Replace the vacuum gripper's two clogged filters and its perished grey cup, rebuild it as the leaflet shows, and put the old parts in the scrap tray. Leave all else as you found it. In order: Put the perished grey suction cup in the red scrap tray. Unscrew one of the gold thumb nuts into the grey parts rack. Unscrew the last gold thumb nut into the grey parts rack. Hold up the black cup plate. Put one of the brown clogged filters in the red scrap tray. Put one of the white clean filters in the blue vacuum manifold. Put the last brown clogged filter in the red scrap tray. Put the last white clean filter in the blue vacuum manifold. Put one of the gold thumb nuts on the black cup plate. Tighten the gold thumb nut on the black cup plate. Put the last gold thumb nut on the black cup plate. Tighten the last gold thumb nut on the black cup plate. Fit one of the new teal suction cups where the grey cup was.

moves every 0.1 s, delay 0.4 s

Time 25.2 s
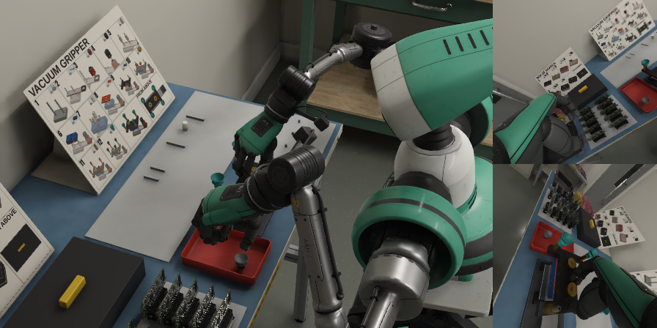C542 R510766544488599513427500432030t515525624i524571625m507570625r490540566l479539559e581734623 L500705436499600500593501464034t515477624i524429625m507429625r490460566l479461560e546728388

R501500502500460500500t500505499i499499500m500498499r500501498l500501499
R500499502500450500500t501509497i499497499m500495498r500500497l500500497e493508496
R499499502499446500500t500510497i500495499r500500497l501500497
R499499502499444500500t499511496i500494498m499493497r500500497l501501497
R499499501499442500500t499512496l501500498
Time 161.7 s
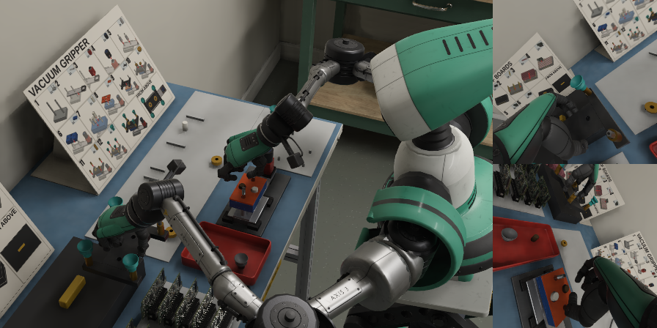C542 R503770539495597524402501478010t517529607i517565608m507543574r490541566l479539559e564737610 L446763483501600501594500465050t515487624i523422625m506422625r490457556l478459551e521726407

hold
Rt500502500i500497500
Rt500504500i501495500
Ri501495500
Rt500503500i501495500
Ri500495500
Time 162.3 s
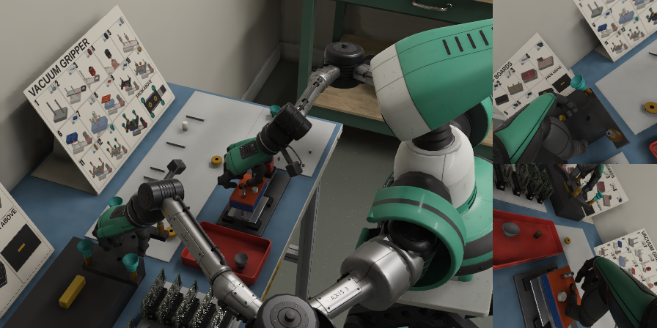C542 R503774539495597524402501479010t517529607i517565608m507543574r490541566l479539559e565740610 L446762483501600501594500465050t515487624i523422625m506422625r490457556l478459551e521726407

Rt500502500i500497500
Rt501501498i501497498
Rt501502497i501497497m500501498r500500498l500501498
R501499500t501504497i501495497m500500497r500500497
R501497500l501500497
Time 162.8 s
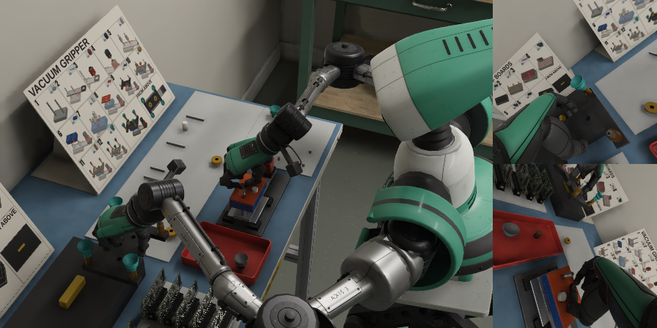C542 R503774539495597524402501479003t517533607i518558609m507543574r490541566l479539559e565740610 L446762483501600501594500465050t515487624i523422625m506422625r490457556l478459551e521726407

R501494500t500505498i501494498m500500497r500500497l501500498
R501489500m500500497l500501498
R501484500t500506497i501493497r500501498l500501498
R500480500t500507496i501492496m500500498r500501498l500501498e498488500
R500478500
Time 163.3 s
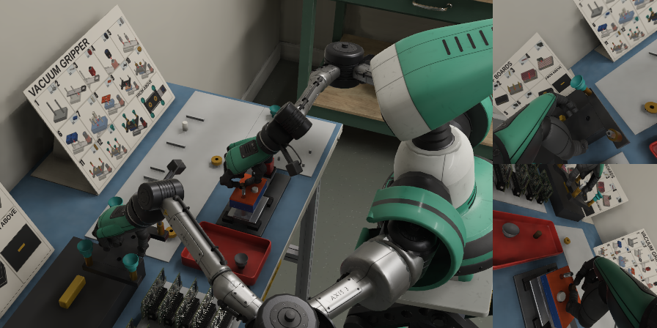C542 R503774539495597524402501479002t518533606i519558608m507543571r490541563l479539557e565740610 L446763483501600501594500465050t515487624i523422625m506422625r490457556l478459551e521726407

R500481500t501509496i502491495m500501498r500501498l500500498
R501486500
R501492499t501510495i502490494m500501498r499501498l500501498
hold
Rt501511495i502489494m500500498r500501498
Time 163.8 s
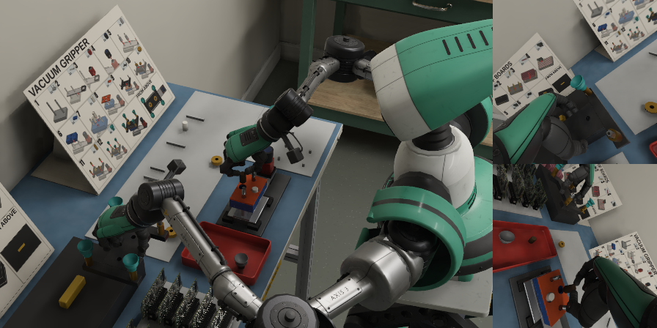C542 R503764539495597524402500479002t518533607i518558608m507544567r490541560l478541554e564735610 L446763483501600501594500465050t515487624i523422625m506422625r490457556l478459551e521727407

hold
hold
R498497495t501508496i497492495m500501498l500500499
R493494487t501505497i496494496
R487492476
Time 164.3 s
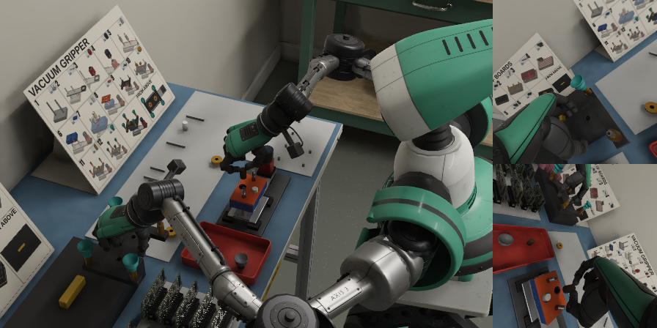C542 R503762539495597524402501479003t518533607i522557609m507545564r490543557l478542552e563734610 L446763483501600501594500465050t515487624i523422625m506422625r490457556l478459551e521727407

R482493466i500494497
R479500461e475494465
R479511461t500506497e479498466
R482524466t501507497i502493496
R486534473t501508496i502492495
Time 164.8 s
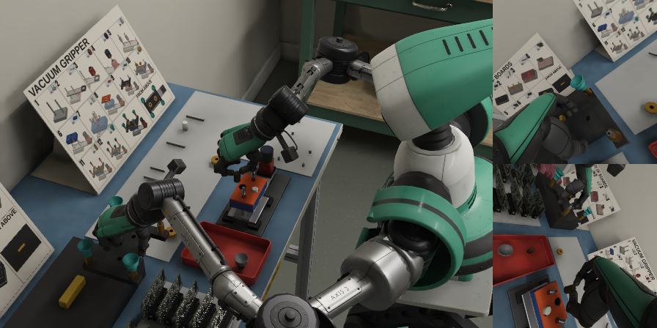C542 R499759531496597524402501479003t518533607i518557608m507545562r490543556l478542551e558732604 L446762483501600501594500465050t515487624i523422625m506422625r490457556l478459551e521726407

R490541480t501509495i502491494
R492543486t501510495i501490494
R496540492t501511494i501489493
R499533496e500513498
R500522499e501507500
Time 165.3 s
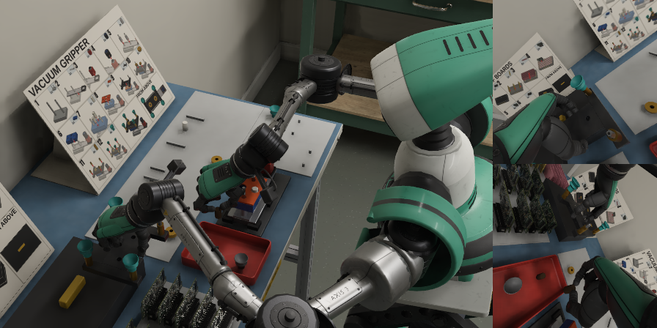C542 R490771513496597524402501479003t518533607i519557609m507546562r490543556l478542551e548734587 L446763482501600501594500465050t515487624i523422625m506422625r490457556l478459551e521726407

R500513500t501508496i502492495
Rt500503499i500497499
Rt500499500i500501500
Rt500498500
Rt500497500i499502500
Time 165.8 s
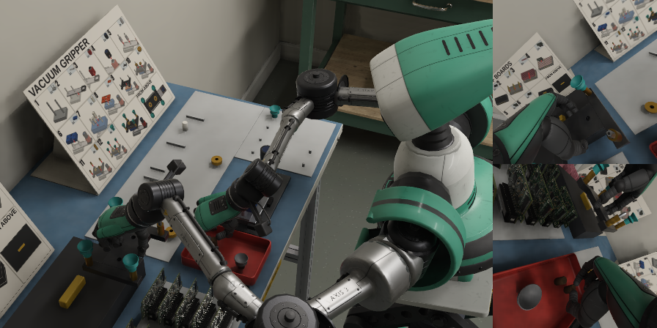C542 R488788510496597524402501479003t518533607i518557608m507546562r490543556l478542551e547742583 L446762483501600501594500465050t515487624i523422625m506422625r490457556l478459551e520727407

Rt500497500i499503500
Rt500495501i499507500m500499502r500499501l500499501
Rt500494501i499509500m500498506r500500503
Rt499497499i499507499m500498507r500498506l501498505
Rt500499499i500503499m500499507r500499503l501499504
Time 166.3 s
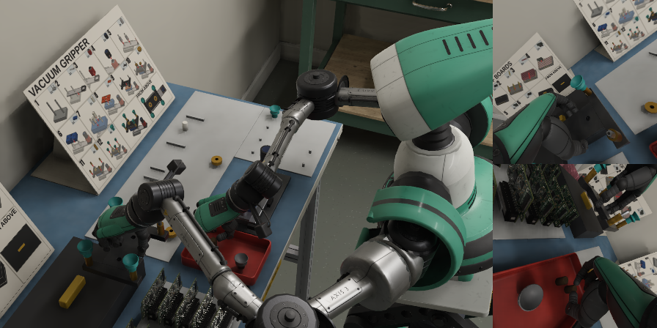C542 R488789510495597524402501479007t518531607i518559608m507546562r490543556l478542551e548742583 L446763483501600501594500465050t515487624i523422625m506422625r490457556l478459551e521726407

Rm499500506r500497504l501498504
Rr500498503l501499503
Rr500499504
Rm500500501r500500502l500500502
hold
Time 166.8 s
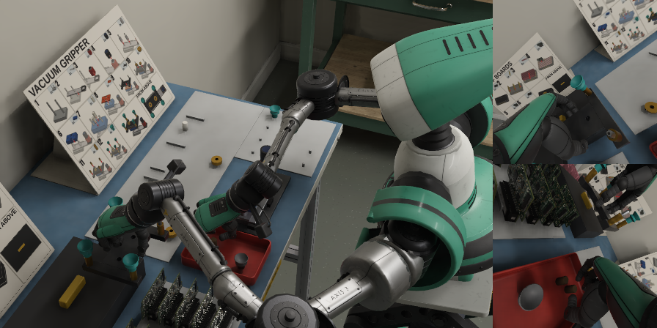C542 R488789510495597524402501479015t517525606i517568607m507543571r490541561l478540555e548743583 L446762483501600501594500465050t515487624i523422625m506422625r490457556l478459551e521726407

R501498500r500501501l500500501
R501490501l500501501
R500479502 Lt501469492i500513498
R498464507
R498454512
R497452520e503477512
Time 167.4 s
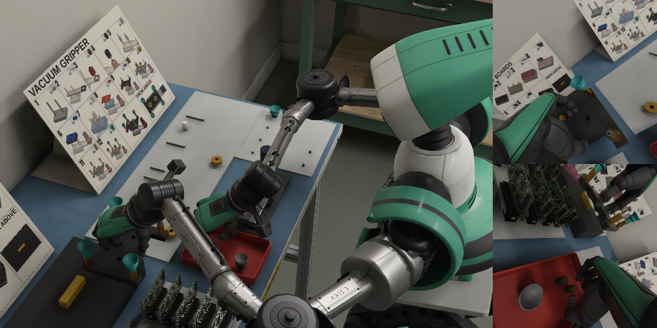C542 R488788510496597524402501479015t517525606i517568607m506543574r490540566l479539559e548742583 L446763483501600501594500465050t515487624i523422625m506422625r490457556l478459551e521726407

R495456527e506478517
R493466534
R492478541
R491491547
R490502551
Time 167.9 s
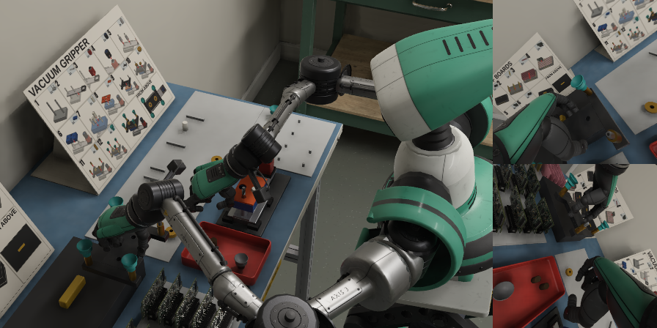C542 R486767517495597524402500479015t517525606i517568607m506543574r490541566l479539559e548734587 L446763482501600501594500465050t515487624i524422625m507421625r490457556l478459551e521726407

R490509553 Lt502470493m499517495
R490512554e523507527
R490514553e523506525
R490514553e522507521
R490515553e520508518
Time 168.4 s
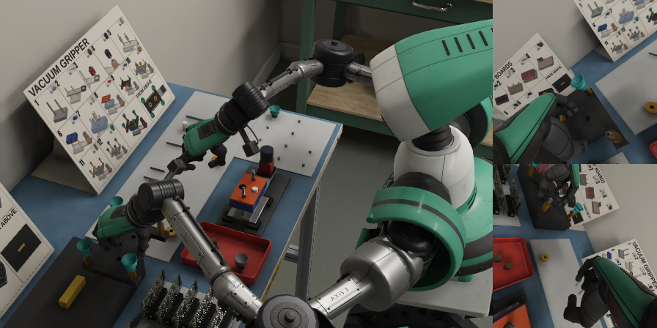C542 R481761541496597524402501479015t517525606i517568607m506543574r490541566l479539559e555732601 L446762483501600501594500465050t515487624i524422625m507421625r490457556l478459551e520727407

R489512553500500501500
R490514553
R490513553
R490514552
R490513553 Lt503470493
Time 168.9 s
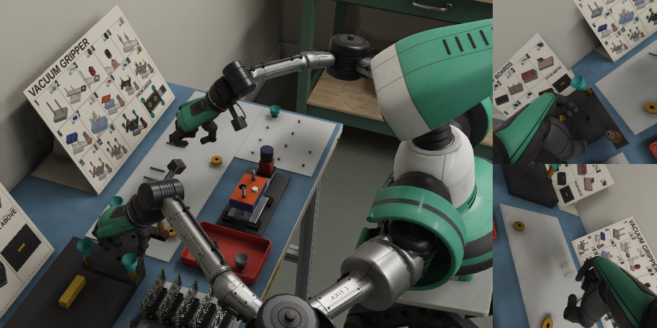C542 R474768570496597524402501479015t517525606i517568607m506543574r490541566l479539559e567736613 L446762483501600501594500465050t515487624i524422625m506421625r490457556l478459551e521726407

R490513553
R490512551e503501502
R493510539
R496506526
R498502512
